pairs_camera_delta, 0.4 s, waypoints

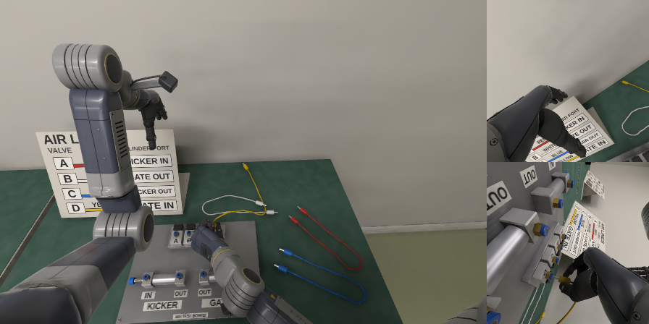R -89 196 644, 12 -27 96, -98 -16 8, 3, tips 15 33 124, 17 57 126, 7 45 63, -10 43 57, -22 42 52. L -218 -84 555, 0 68 73, 5 73 -68, 96, tips 15 12 123, 21 -106 124, 4 -106 125, -13 -107 122, -28 -104 102. Base. Camera 695, 0 -68 -74

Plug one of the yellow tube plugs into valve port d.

R: position x=+0 y=+3 z=+3 grip=-3 thumb thumb_x=+1 thumb_y=+10 thumb_z=-3 index index_x=+1 index_y=-9 index_z=-3 middle middle_x=+0 middle_y=+0 middle_z=+0 ring ring_x=+0 ring_y=+0 ring_z=+0 little little_x=+1 little_y=+0 little_z=+0 | L: position x=+0 y=+0 z=+0 rotation rx=+0.0 ry=+0.0 rz=+0.0 | base forward=+0 left=+0 turn_left=+0.0
